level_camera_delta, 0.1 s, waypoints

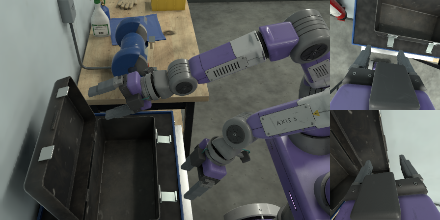R -163 551 581, -93 36 -5, -36 -93 -2, 80. L 66 690 435, -48 88 -2, -5 -1 100, 76. Camera 1882, 0 70 71, 100 -1 0

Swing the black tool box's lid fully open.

R507497502500500500514 L501499498500500500517
